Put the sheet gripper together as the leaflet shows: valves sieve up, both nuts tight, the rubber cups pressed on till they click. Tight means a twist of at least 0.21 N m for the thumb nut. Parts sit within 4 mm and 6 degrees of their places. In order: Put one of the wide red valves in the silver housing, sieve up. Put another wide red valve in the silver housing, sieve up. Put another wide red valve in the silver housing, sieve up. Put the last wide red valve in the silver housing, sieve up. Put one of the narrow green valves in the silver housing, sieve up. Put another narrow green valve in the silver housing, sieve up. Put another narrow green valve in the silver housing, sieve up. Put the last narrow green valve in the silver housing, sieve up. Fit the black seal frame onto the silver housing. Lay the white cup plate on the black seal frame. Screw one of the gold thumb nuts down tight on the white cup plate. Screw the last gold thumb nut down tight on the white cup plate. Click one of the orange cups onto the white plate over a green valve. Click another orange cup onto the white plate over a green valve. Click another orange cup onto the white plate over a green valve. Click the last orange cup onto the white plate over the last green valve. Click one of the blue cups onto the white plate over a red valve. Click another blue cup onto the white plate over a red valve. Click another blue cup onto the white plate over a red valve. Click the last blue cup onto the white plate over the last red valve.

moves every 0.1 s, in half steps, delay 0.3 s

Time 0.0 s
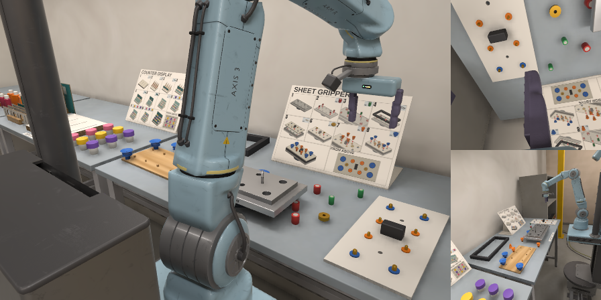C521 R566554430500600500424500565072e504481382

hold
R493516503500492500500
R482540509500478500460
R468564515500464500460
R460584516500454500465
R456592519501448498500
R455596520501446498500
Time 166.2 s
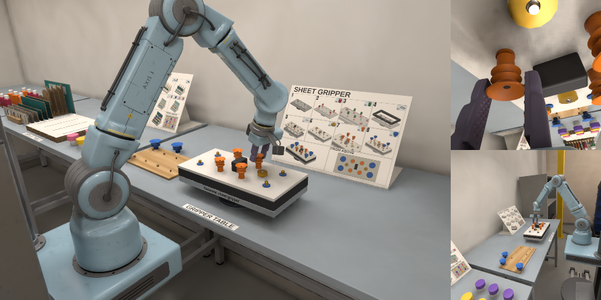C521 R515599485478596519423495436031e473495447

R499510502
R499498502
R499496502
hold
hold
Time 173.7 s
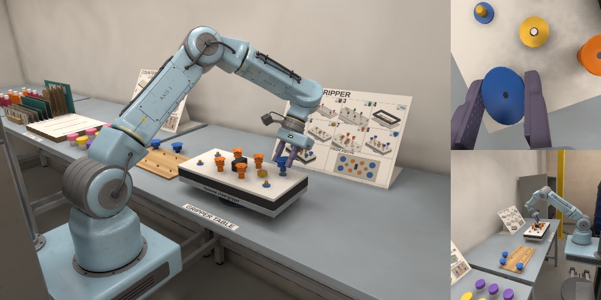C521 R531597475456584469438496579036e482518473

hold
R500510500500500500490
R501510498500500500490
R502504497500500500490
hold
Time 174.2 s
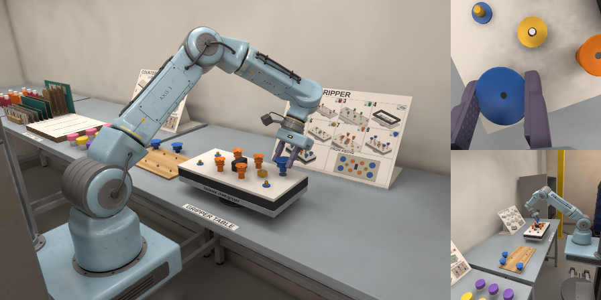C521 R530597476455584470438496579040e483518474

hold
hold
hold
R502508497
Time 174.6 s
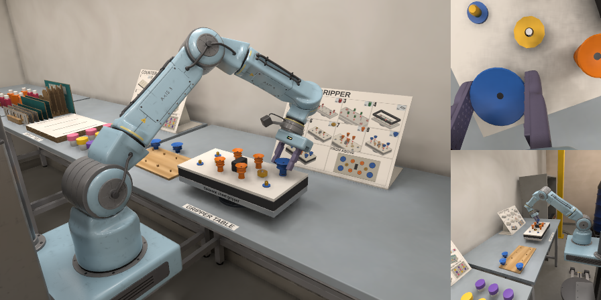C521 R530598476455584470438495579046e483518474

R500516500
R500520500
R500522500
R501522498
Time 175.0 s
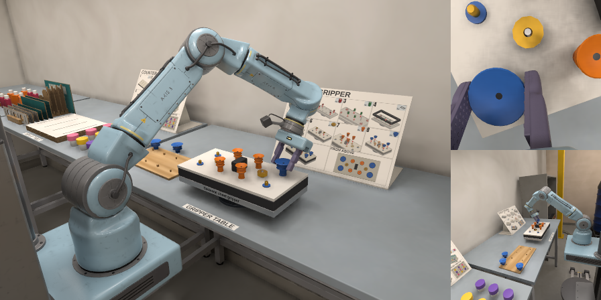C521 R530599476455584470438495579048e483518474

R501520498
R501510498
R501498498
R501496498
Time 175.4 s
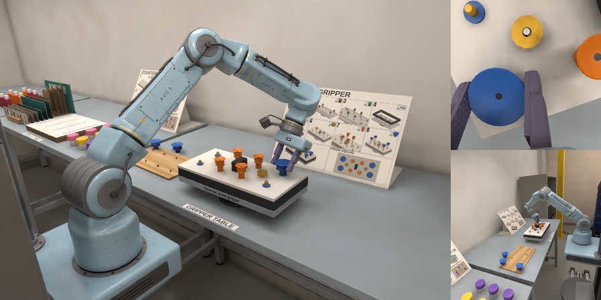C521 R530599477455584470439496579048e483519475

hold
hold
R503498499502500501510
R502498501
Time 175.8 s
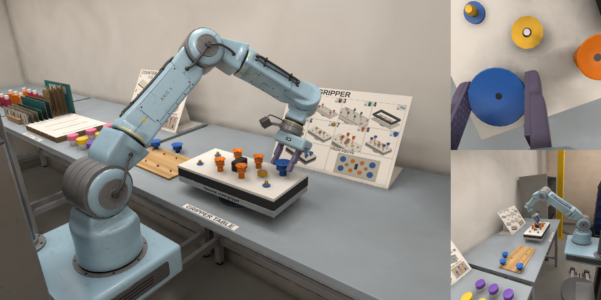C521 R529599476455584470439496579048e482518474

R499498504
R497494505
R494472506500498500500
R492448509501494498500e475474495
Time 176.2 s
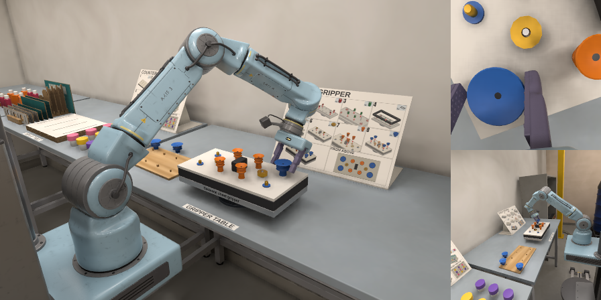C521 R529599477455584470439495579058e482518474

R471442529504486493500
R444452551508480491500
R426474566510480492500
R421494570508482491500
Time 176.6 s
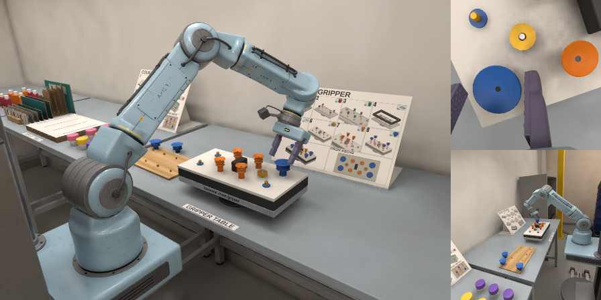C521 R528591479457585469436495577058e480515473

R419508573507484493500
R416512574506486494500e439490519
R420518572508486496500e442496521
R418520575509486494500
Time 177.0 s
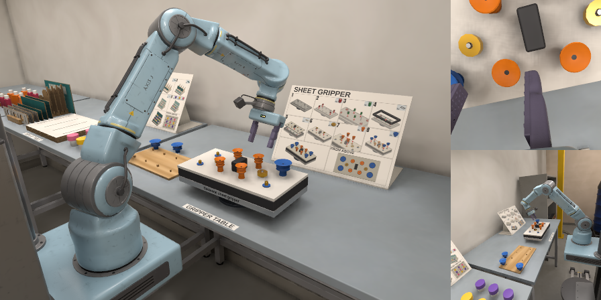C521 R512587493467590470425495566058e465506474

R419518573507484493500
R421520574508484491500
R422520573510484492500
R419520573509484494500
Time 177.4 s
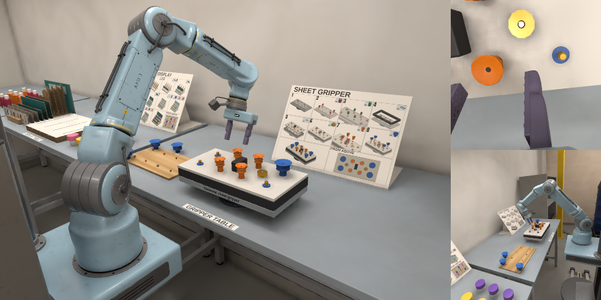C521 R494591509475592471418495557058e452505479

R419518573509484494500e450512524
R419518573509484494500e449516526
R420520572509484494500e454518525
R419520573509484497500e457520524
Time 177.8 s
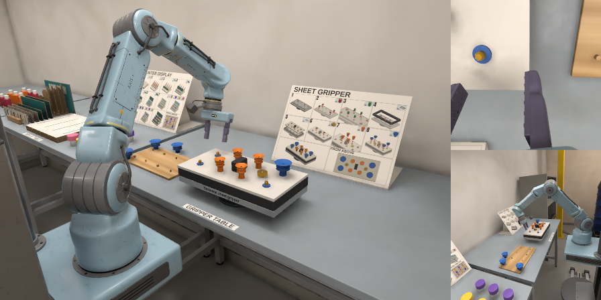C521 R477595526483595475411497546058e442506483

R419520573511484498500
R418520575511484498500
R419520573511484498500
R419518573511484498500
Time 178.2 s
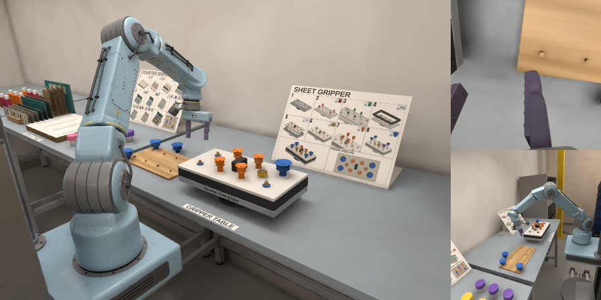C521 R460599542490597479406498535058e431510489

R417518572512484496500
R419520573512484496500
R419520573509486497500
R419522573508488498500e460560534
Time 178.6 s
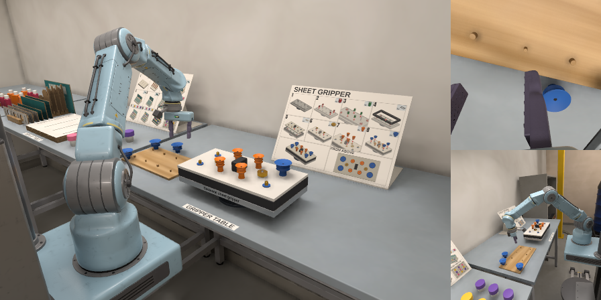C521 R442603558494599486403497523058e423516495

R419524573508488498500
R421524570508486498500
R437526557509484497500
R454528543511484498500
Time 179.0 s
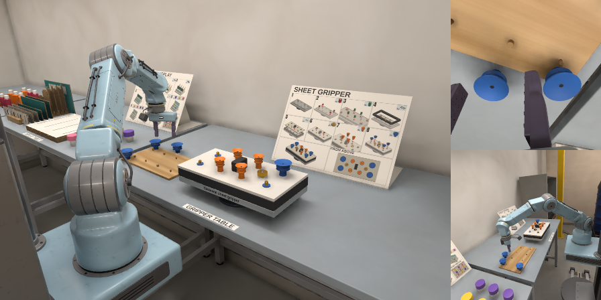C521 R426607572497600492401498513058e415527501

R477518523508490498500
hold
hold
hold
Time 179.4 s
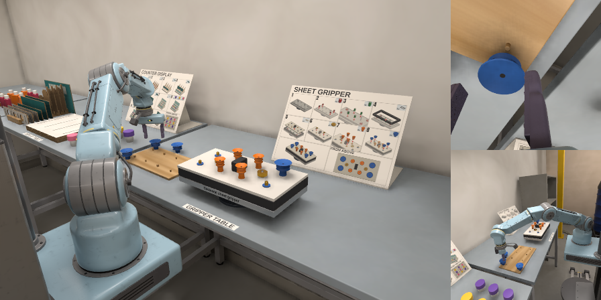C521 R412613586500600499400500500058e410540507

hold
R502518504
R504536508
R504546508
R505540503500500500496
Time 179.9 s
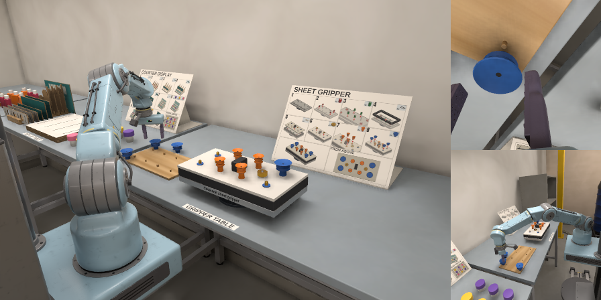C521 R412614586500600500400500500058e409541508

R506524502
R507508500500500500477
R507500500
R507500500
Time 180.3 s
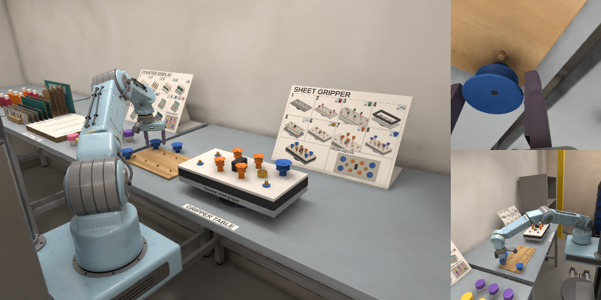C521 R412622587500600500400500500056e410546510

R507500500
R507500500
hold
hold
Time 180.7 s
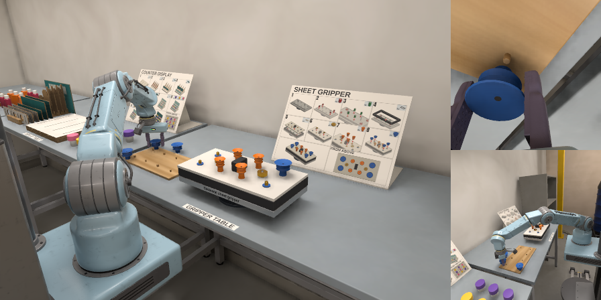C521 R414623587500600500400500500046e411546510

hold
hold
R507480490500500500496
R520460477
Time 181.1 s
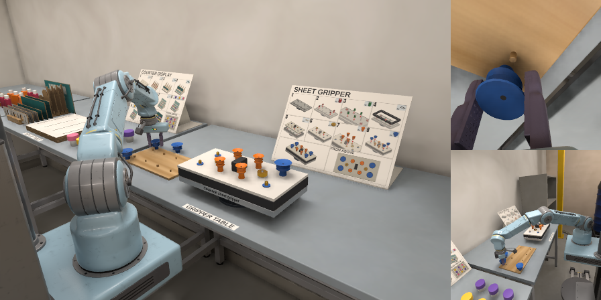C521 R415623587500600500400500500037e412546510

R543452454
R561462435
R570466425e521412454
R572470423500500500500e523422455
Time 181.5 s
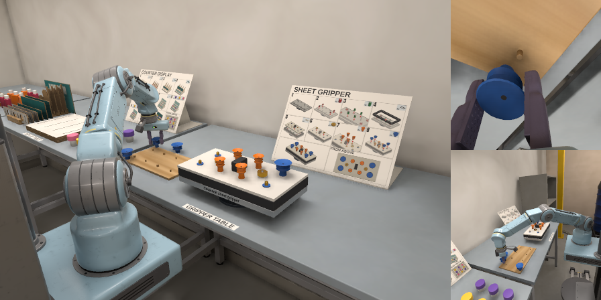C521 R417619585500600500400500500036e412541508

R573474424e529430454
R574474422e533436455
R574474422e533442455
R573474421
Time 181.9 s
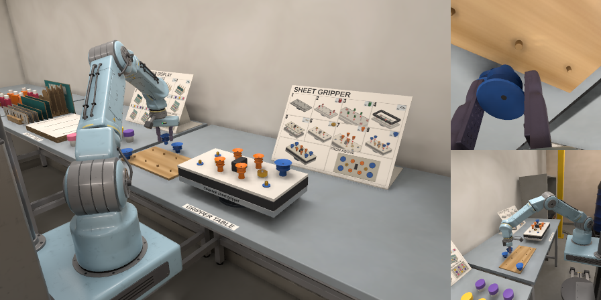C521 R431611570500600500400500500036e417522499

R572474423
R573474424
R572476426
R572476423
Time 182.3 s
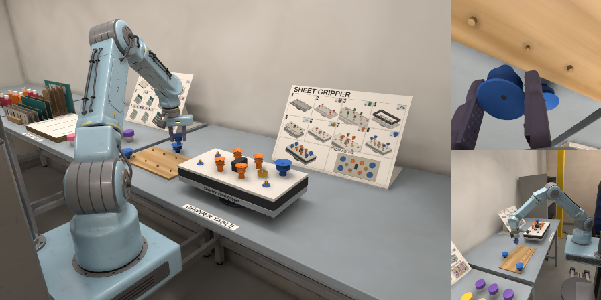C521 R447606552500600500400500500036e424509488

R573474421
R573476421
R572480423
R569484426e526478462
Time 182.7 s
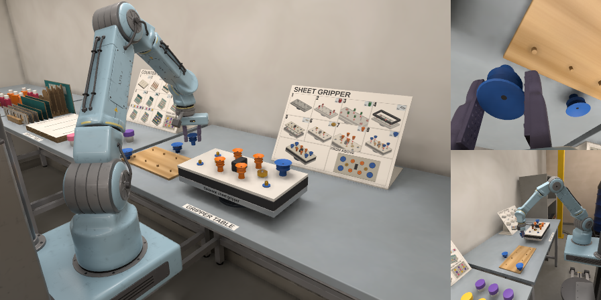C521 R462600535500600500400500500036e432500478

R556498442
R536512461
R518512481
R506504494498500499505
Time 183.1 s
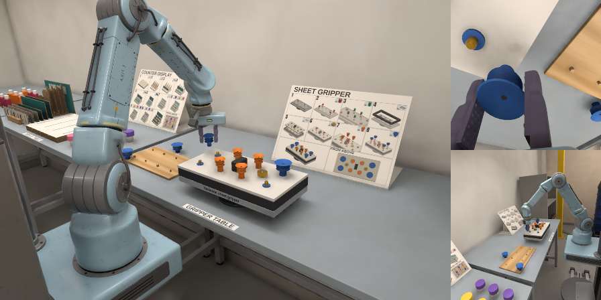C521 R478596518500600500400500500036e439494468

hold
R499500502500500500490
R500500500500500500490
hold
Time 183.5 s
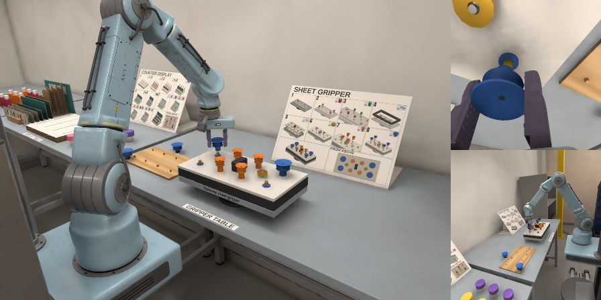C521 R483597513500600500400500500040e442493466

hold
hold
hold
hold
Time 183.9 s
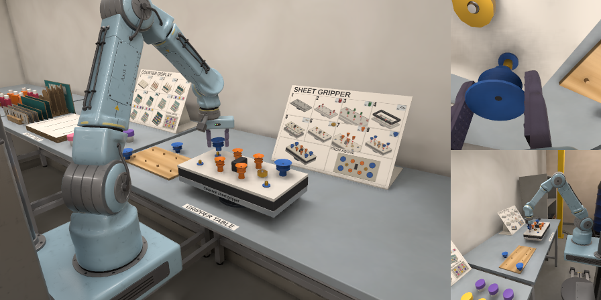C521 R483597513500600499400500500045e442493467

R496502499503500502500
R493504500504500505500
R496504499
R500506500
R500510500
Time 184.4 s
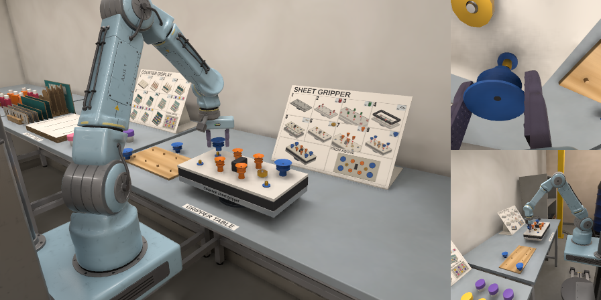C521 R482597513500600500400500500047e442493466

R500514500
R500518500
R500520500
R500518500
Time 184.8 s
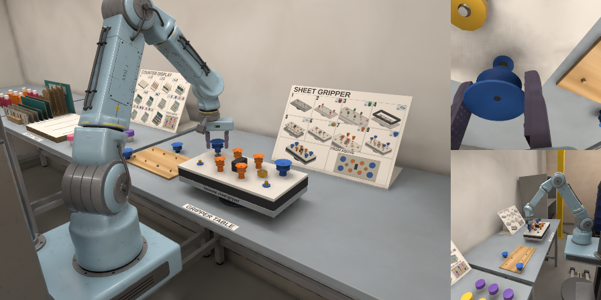C521 R482599513498600501400498500047e443494467

R500520500
hold
hold
R500508500499500502500
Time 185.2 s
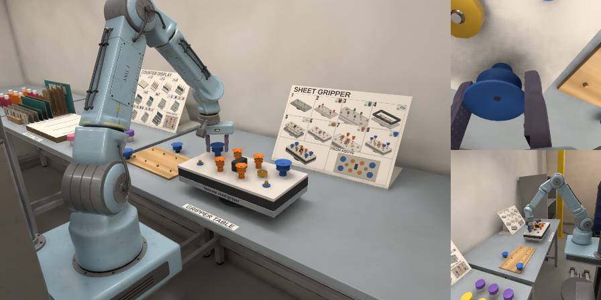C521 R481602513498600501400498500047e443495468

R500498500
R500494500
hold
hold
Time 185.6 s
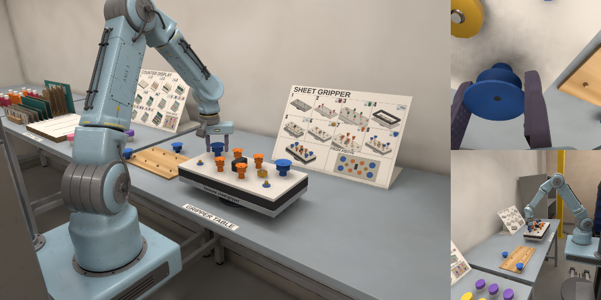C521 R481602513498600501400498500047e443495468

R500496500500500500511
R500498500
R496498499
R491494499
R491472499
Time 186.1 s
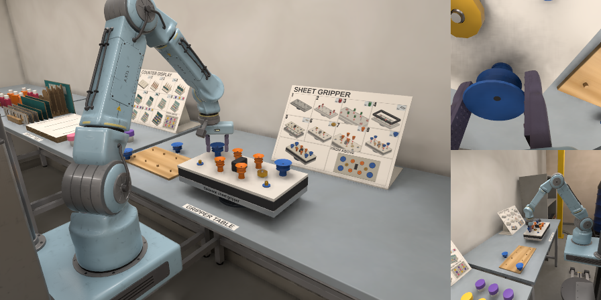C521 R481602513498600501400498500047e443495468

R492448502500494500500
R468440515500476500500
R438446531500458500500
R416470542500456500500
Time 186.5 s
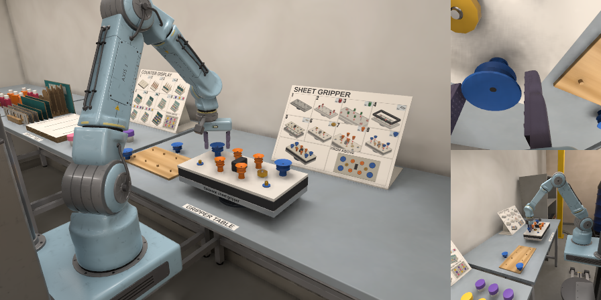C521 R480597513498600501400498499058e442493466

R406496545498460499500
R400512548498466499500e461510522
R400520548500470500500e459514528
R403524548500470500500
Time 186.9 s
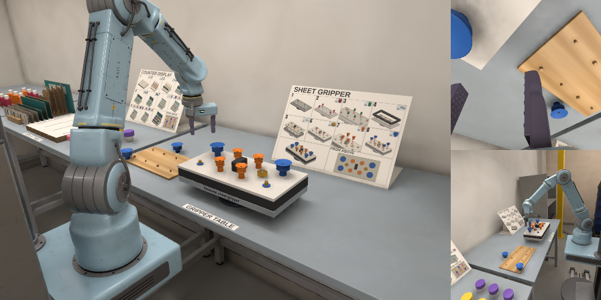C521 R466588520498600500404498472058e437490461

R404526549500466500500
R401526546500464500500
R401526546501464498500
R404526546503466499500
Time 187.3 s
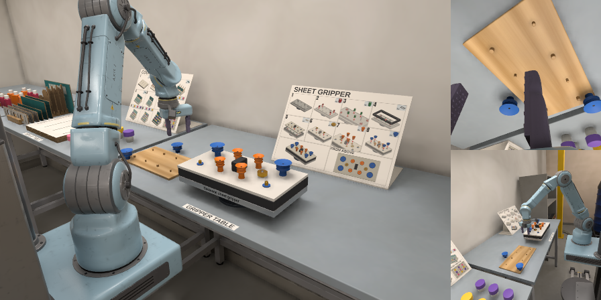C521 R445592531499600499414498449058e429492467

R403526548502466501500
R403528548500468500500
R404532546500472500500
R408538544501470498500e455544542
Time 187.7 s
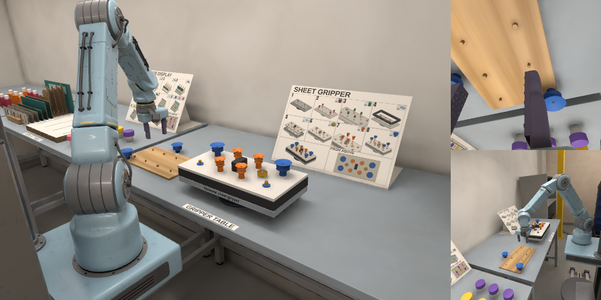C521 R423598541499600500431499428058e422498475

R413542543503466499500e456548543
R434548533502466501500e470544537
R462546520502472501500
R484528509500484500500
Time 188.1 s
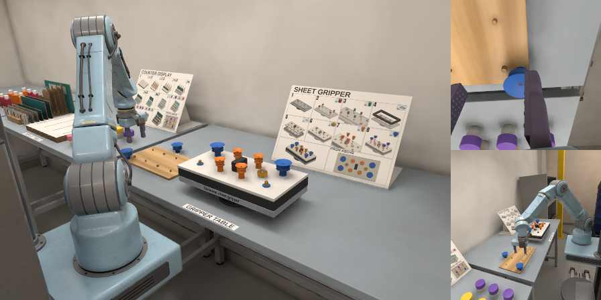C521 R403606552500600499450500413058e413507484

R494510501500494500500
hold
hold
hold
